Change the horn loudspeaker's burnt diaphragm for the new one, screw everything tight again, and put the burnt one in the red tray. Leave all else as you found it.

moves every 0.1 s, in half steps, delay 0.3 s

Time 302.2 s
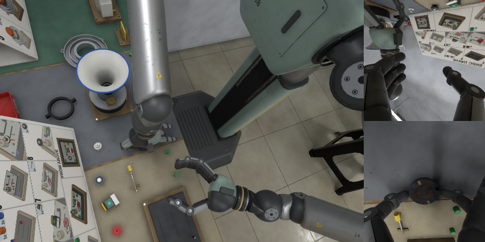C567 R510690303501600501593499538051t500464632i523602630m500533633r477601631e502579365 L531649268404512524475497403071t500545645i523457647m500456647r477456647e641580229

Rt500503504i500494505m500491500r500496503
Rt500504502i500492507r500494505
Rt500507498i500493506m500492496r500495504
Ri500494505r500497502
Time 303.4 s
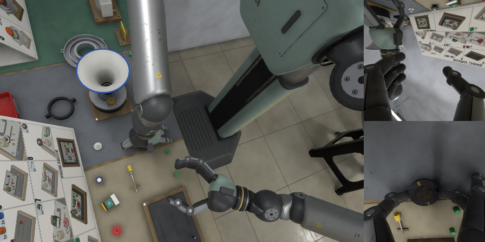C567 R510690303501600501593499538048t500466632i523587641m500532632r477588641e502579365 L531649268404512524475497403071t500545645i523457647m500456647r477456647e641580229

R503432503
R503408503
R501396501i500498501
R501396501
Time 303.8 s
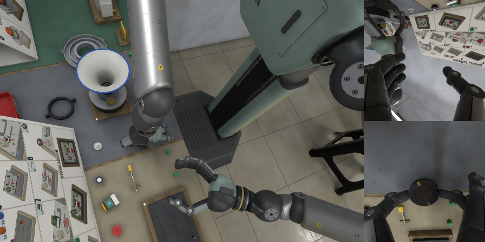C567 R510683303501600501593499538048t500465632i523584643m500532632r477587641e501575366 L531649268404512524475497403071t500545645i523457647m500456647r477456647e641580229

R501394501
R500394503
R499398504i500498501e517424511
R502406504e526420508
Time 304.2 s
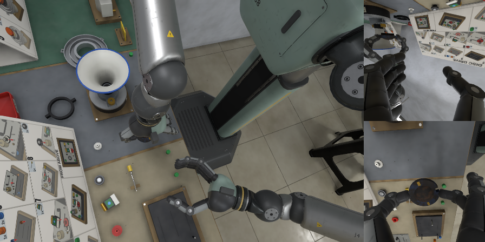C567 R510661303500600501593499538048t500465632i523583643m500532632r477587641e499562370 L531649268404512524475497403071t500545645i523457647m500456647r477456647e641580229

R500424503e523440505
R501448501
R501474501
R500492503
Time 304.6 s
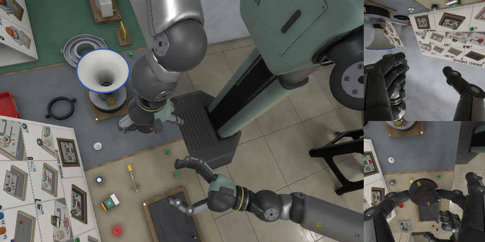C567 R510640303500600501593500538048t500465632i523581644m500532632r477587641e502547373 L531649268404512524475497403071t500545645i523457647m500456647r477456647e641580228

hold
hold
B501500500
B508500500
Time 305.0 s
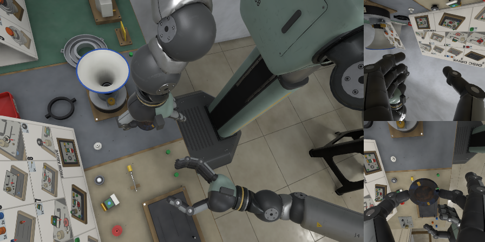C567 R510635302501600501593499538048t500465632i523581644m500532632r477587641e504542374 L531649268404512524475497403071t500545645i523457647m500456647r477456647e641580228

B521500500
B534500501
B541500501
B540500501
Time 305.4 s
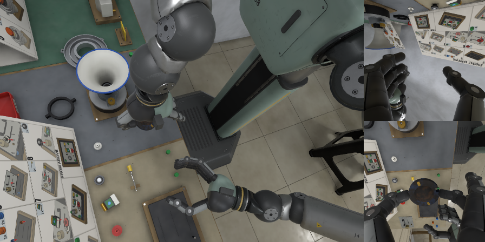C567 R509635302500600501593500538048t500465632i523581644m500532632r477587641e503542373 L530648267404512524475496403071t500545645i523457647m500456647r477456647e640580228

B532500500
B517500500
hold
hold
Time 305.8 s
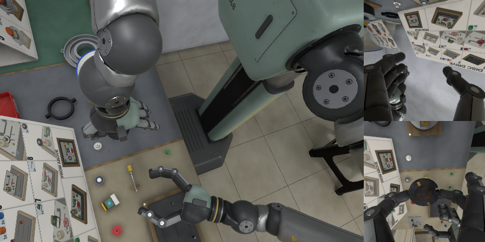C567 R491636295501600501592498538048t500465632i523581644m500532632r477587641e488542367 L513649260404512524476497403071t500545645i523457647m500456647r477456647e625580223

hold
hold
Rt500506498i500499500m500493499
hold
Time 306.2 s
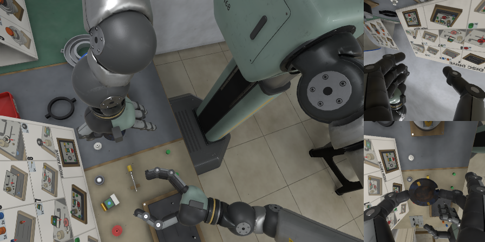C567 R492635295500600501592500538048t500465632i523581644m500532632r477587641e484542366 L513648260404512524476496403071t500545645i523457647m500456647r477456647e621580221

hold
Ri500498501
hold
hold
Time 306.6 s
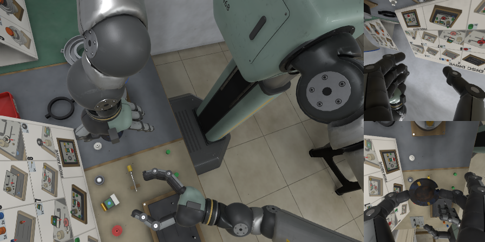C567 R490636295501600501592499538049t500466632i523580644m500532632r477587641e484542366 L511649260404512524476497403071t500545645i523457647m500456647r477456647e621580221

R493500513500490500500
R484500532500474500500
R472498553500458500500
R466498567499446499500
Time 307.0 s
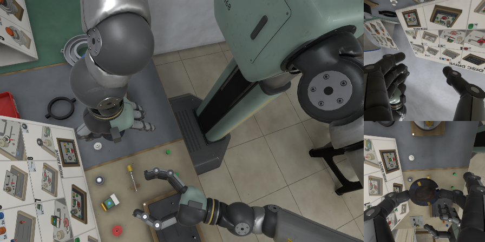C567 R490635295501600501592499539048t500466632i523578645m500532632r477587641e484542366 L512649260404512524476497403071t500545645i523457647m500456647r477456647e621580221

R462500574499440499500
R462500572499438499500
R461498570500438500500
R462498572500436500500
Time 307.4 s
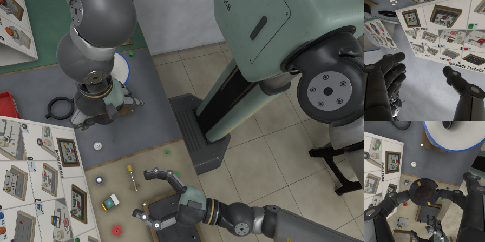C567 R484636306501600501574499567048t500466632i523578645m500532632r477587641e480539375 L512649260404512524476497403071t500545645i523457647m500456647r477456647e621580221

R462498574500436500500e497474558
R462498574500438500500
R455498573501438501500
R446500568500438503500
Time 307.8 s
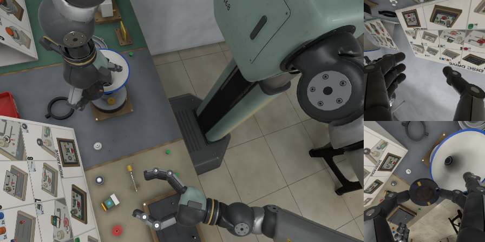C567 R475636321501600501535499594048t500466632i523578645m500532632r477587641e476535389 L512649260404512524476497403071t500545645i523457647m500456647r477456647e621580221

R431506558497440509500
R412512546495444514500
R400518526495454520500e482522527
R398522502494470524500e471546516
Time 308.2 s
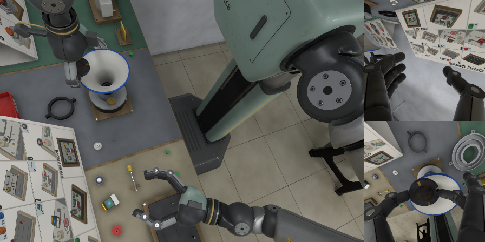C567 R464636336499600500489500599048t500466632i523578645m500532632r477587641e476530402 L512649260404512524476497403071t500545645i523457647m500456647r477456647e621580221

R402526484491486527500e472552501
R403528474489496529500
R404526467489500529500
R406528465488500527500e480550481
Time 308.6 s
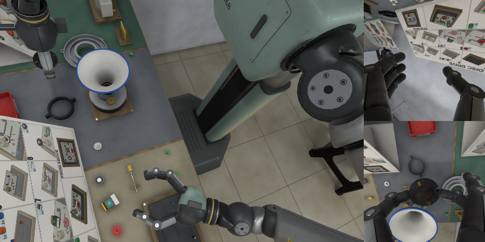C567 R442640339485599494461500592048t500466632i523578645m500532632r477587641e473535409 L512649260404512524476497403071t500545645i523457647m500456647r477456647e621580221

R410536467488500527500e472576492
R417544471489500523500e474580489
R430556475491502519500
R443566473492502514500e487574473
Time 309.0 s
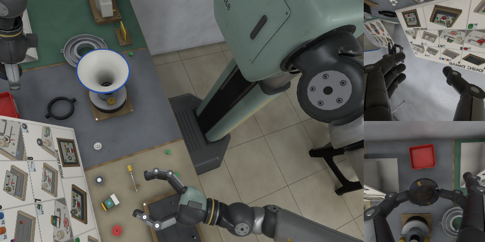C567 R421647332466593486460499592048t500466632i523578645m500532632r477587641e469544406 L512649260404512524476497403071t500545645i523457647m500456647r477456647e621580221

R453574477495500509500e488582472
R461578483
R470572488
R481556491
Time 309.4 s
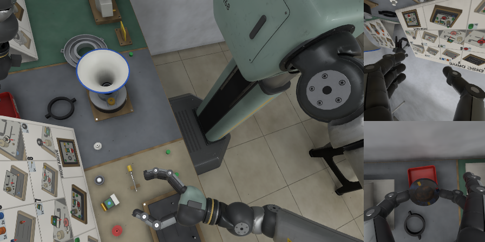C567 R406660326455588482460499592048t500466632i523578645m500532632r477587641e464560402 L512649260404512524476497403071t500545645i523457647m500456647r477456647e621580221

R490534493
hold
hold
hold
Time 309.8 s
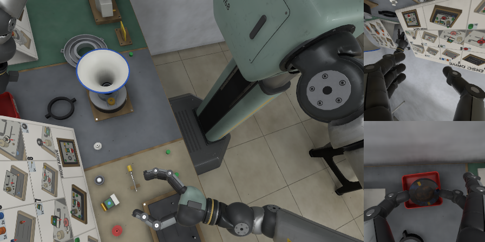C567 R399674324455587481460499592048t500466632i523578645m500532632r477587641e464573396 L512649260404512524476497403071t500545645i523457647m500456647r477456647e621580221

R501498501499500501500
R501502501
R504506501
R504510501500498500500e499518499
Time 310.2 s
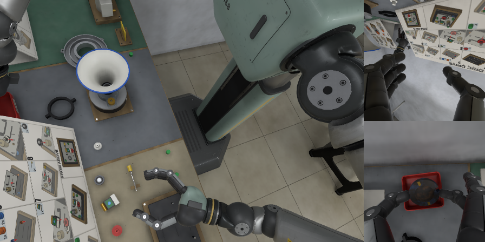C567 R399674323455587481460500592048t500466632i523578645m500532632r477587641e464574395 L512649260404512524476497403071t500545645i523457647m500456647r477456647e621580221

R503510500e500520500
R501512501500498500500e500520503
R503508500e501514499
R504510501500498500500e501512496
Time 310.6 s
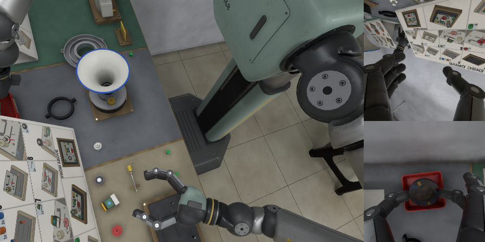C567 R399676323454587480459500591048t500466632i523578645m500532632r477587641e464576395 L512649260404512524476497403071t500545645i523457647m500456647r477456647e621580221

R503508500e501512496
R503512500500498500500e501516493
R503508500e501512493
R503508500500498500500e503506494
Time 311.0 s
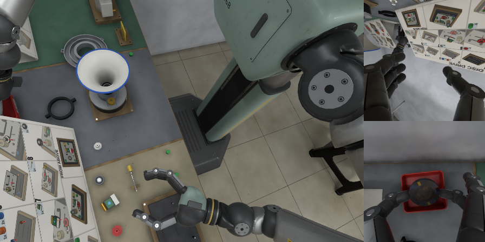C567 R400679322455587479458500591048t500466632i523578645m500532632r477587641e464579395 L512649260404512524476497403071t500545645i523457647m500456647r477456647e621580221

R503510500
R503510500500498500500
R504510501
R504510501499498501500
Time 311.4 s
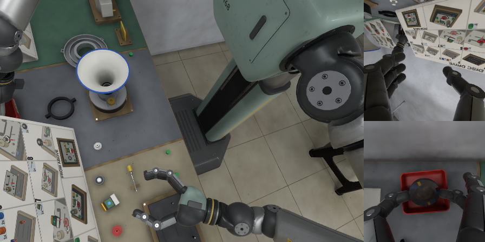C567 R400681322455587479457500590048t500466632i523578645m500532632r477587641e464581395 L512649260404512524476497403071t500545645i523457647m500456647r477456647e621580221

R504510501
R503510503500498500500
R501508501
R501508501
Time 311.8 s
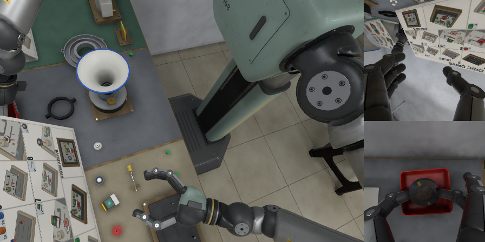C567 R400684321455587478456500590048t500466632i523578645m500532632r477587641e464582394 L512649260404512524476497403071t500545645i523457647m500456647r477456647e621580221

R501508501
R501508501
R502498504
hold
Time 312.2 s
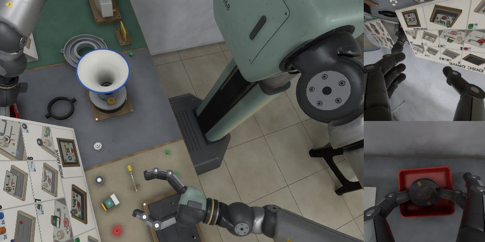C567 R400686321455587478455500589048t500466631i523578645m500532632r477587641e464584394 L512649260404512524476497403071t500545645i523457647m500456647r477456647e621580221

hold
R501498501
hold
hold
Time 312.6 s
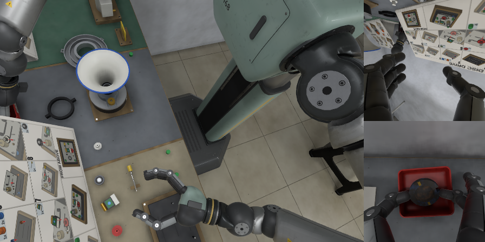C567 R400686321455587478455500589048t500467631i523578645m500533633r477587641e464584394 L512649260404512524476497403071t500545645i523457647m500456647r477456647e621580221

R501498501t500502499m500495499
Rt500500499m500499500
R501496501t500499501m500500501
Rt500500501m500501502
R501494501t500500502
R501492501500498500500t500500502m500501503
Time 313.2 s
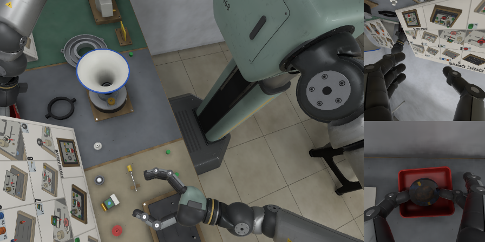C567 R400686321455587478455500589049t500466631i523578645m500533633r477587641e464584394 L512649260404512524476497403071t500545645i523457647m500456647r477456647e621580221

R501482501t500499503m500502504
R502470504t500499502m500500502
R504458504t500497503i500509495m500501501r500506496
R510452507i500514492r500508494
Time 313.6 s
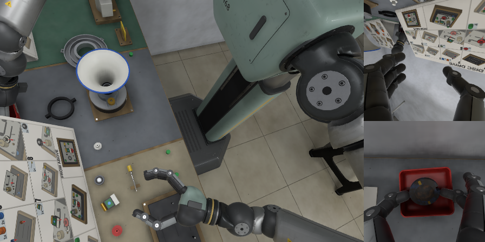C567 R400685321455587478455500589052t500465633i523578645m500535635r477587641e464583394 L512649260404512524476497403071t500545645i523457647m500456647r477456647e621580221

R527442515t500496504i500517490m500504504
R549432524t500498500i500513491m500502501r500504497
R562428531t500496504i500511492m500504505r500506496
R567432534t500499501i500508494m500500501r500511491
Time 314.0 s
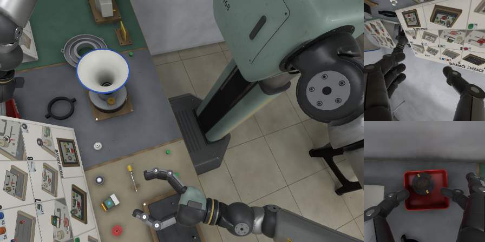C567 R401677321455587478454499589056t500462637i523585642m500536638r477592638e464578396 L512649260404512524476497403071t500545645i523457647m500456647r477456647e621580221

R566436532t500497504m500504505r500508493
R562442531t500500501m500500501r500506494
R547458526t500497504i500501499m500503504
R532472516t500494503i500502498m500506503
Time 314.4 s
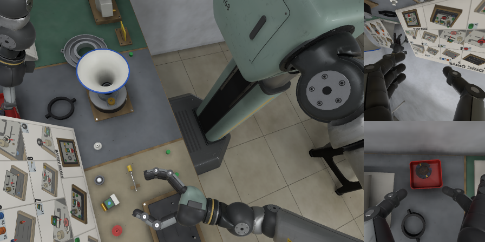C567 R413663327455586477454500589065t500458640i523601631m500541642r477596635e463566408 L512649260404512524476497403071t500545645i523457647m500456647r477456647e621580221

R514486508t500494503r500501499
hold
hold
hold
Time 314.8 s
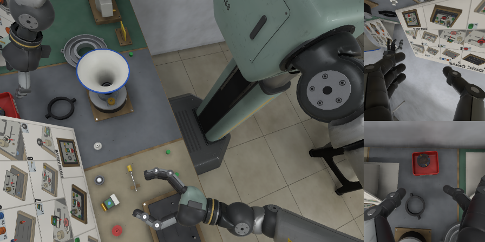C567 R423653332455586477454500589073t500454644i523601631m500545646r477602629e464559415 L512649260404512524476497403071t500545645i523457647m500456647r477456647e621580221

hold
hold
hold
hold
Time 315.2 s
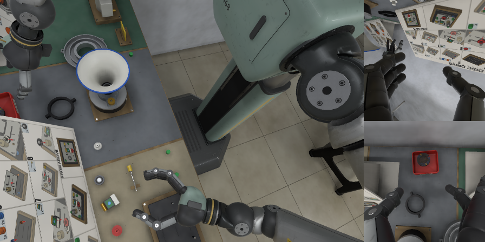C567 R424653332455587478454499589080t500450645i523601631m500548647r477602629e464559416 L512649260404512524476497403071t500545645i523457647m500456647r477456647e621580221

hold
hold
hold
hold
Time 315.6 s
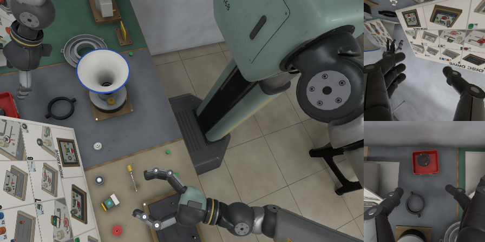C567 R424653332456587478454499589080t500450645i523601631m500548647r477602629e464559416 L512649260404512524476497403071t500545645i523457647m500456647r477456647e621580221

hold
hold
hold
hold
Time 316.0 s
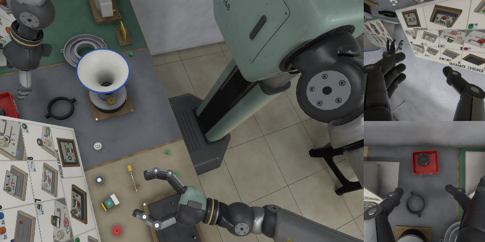C567 R424653332456587478454499589080t500450645i523601631m500548647r477602629e464559415 L512649260404512524476497403071t500545645i523457647m500456647r477456647e621580221

done
